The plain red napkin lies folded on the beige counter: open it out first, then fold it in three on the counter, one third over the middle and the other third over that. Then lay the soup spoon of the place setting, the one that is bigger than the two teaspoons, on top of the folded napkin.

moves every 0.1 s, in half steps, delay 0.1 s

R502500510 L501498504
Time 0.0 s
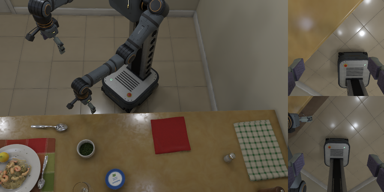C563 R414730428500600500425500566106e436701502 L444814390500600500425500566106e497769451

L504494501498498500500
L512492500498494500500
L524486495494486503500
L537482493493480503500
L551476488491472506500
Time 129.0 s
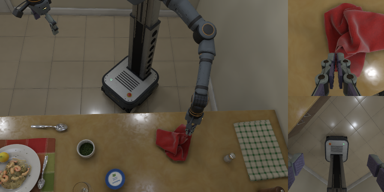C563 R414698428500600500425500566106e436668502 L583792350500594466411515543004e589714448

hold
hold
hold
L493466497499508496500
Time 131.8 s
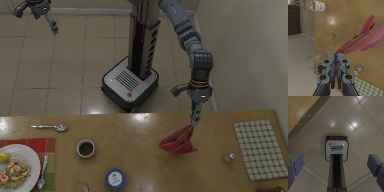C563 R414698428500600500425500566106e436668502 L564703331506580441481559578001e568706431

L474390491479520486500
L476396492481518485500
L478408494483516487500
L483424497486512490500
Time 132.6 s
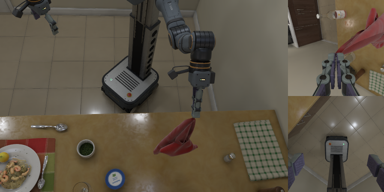C563 R414698428500600500425500566106e436668502 L558679328505570429500571570001e555698425

hold
hold
hold
hold
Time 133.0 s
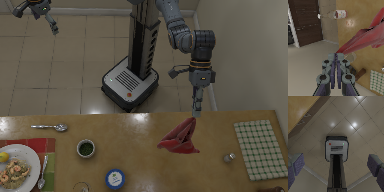C563 R414698428500600500425500566106e436668502 L558678328505570428500572570001e555698425

L499498504
L499500506
hold
hold
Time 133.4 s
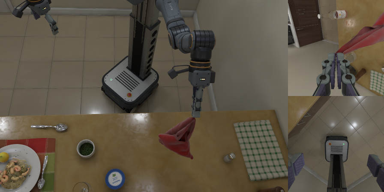C563 R414698428500600500425500566106e436668502 L558678328505569428500572570001e555698425

hold
hold
hold
hold
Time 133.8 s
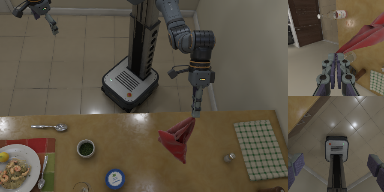C563 R414698428500600500425500566106e436668502 L558679328505569428500572570001e555698425

hold
hold
hold
hold
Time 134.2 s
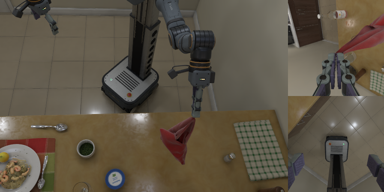C563 R414698428500600500425500566106e436668502 L558679328505570428500572570001e555698425

hold
hold
hold
hold
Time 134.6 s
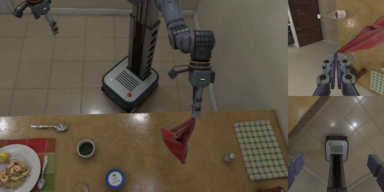C563 R414698428500600500425500566106e436668502 L558679328505569428500572570001e555698425

hold
hold
hold
hold
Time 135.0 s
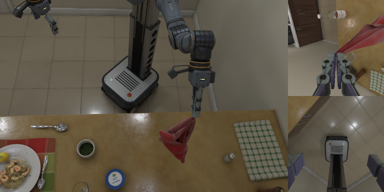C563 R414698428500600500425500566106e436668502 L558679328505569428500572570001e555698425

hold
hold
hold
hold
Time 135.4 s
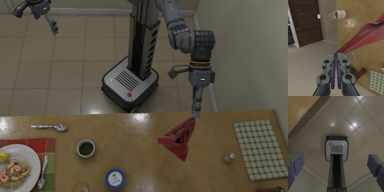C563 R414698428500600500425500566106e436668502 L558679328505570428500572570001e555698425

hold
hold
hold
hold
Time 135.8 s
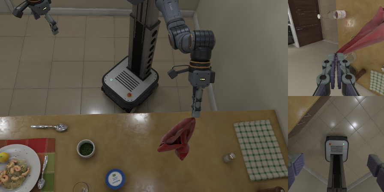C563 R414698428500600500425500566106e436668502 L558679328505570428500572570001e555698425

hold
hold
hold
hold
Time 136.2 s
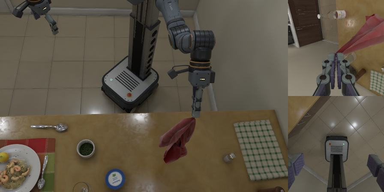C563 R414698428500600500425500566106e436668502 L558679328505570428500572570001e555698425

hold
hold
hold
hold
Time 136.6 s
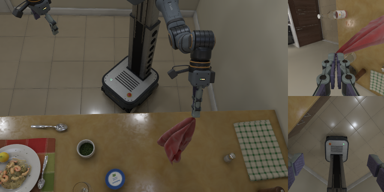C563 R414698428500600500425500566106e436668502 L558679328505570428500572570001e555698425

hold
hold
hold
hold
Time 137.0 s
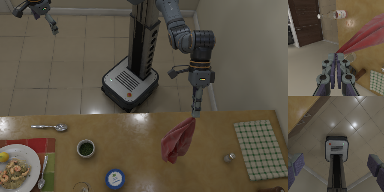C563 R414698428500600500425500566106e436668502 L558679328505569428500572570001e555698425

hold
hold
hold
hold
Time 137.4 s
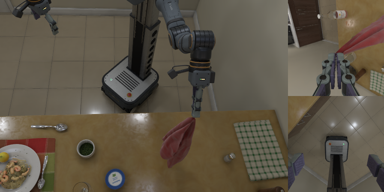C563 R414698428500600500425500566106e436668502 L558679328505570428500572570001e555698425

hold
hold
hold
hold
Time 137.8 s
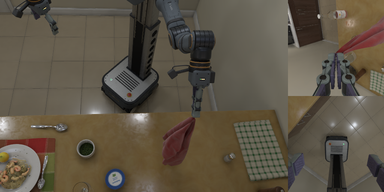C563 R414698428500600500425500566106e436668502 L558679328505569428500572570001e555698425

hold
hold
hold
hold
